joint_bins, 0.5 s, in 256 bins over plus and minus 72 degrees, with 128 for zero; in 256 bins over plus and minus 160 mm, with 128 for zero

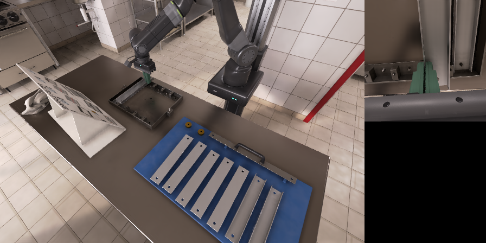R joints 37 40 83 0 57 -37, 429 -363 955, 0 0 -100, -1 -100 0, 1. Torso joints 480. Base. Camera 923 223 1510, -51 -37 -78, -57 82 -2

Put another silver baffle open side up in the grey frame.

129 129 128 128 127 127 0 128 128 128 128
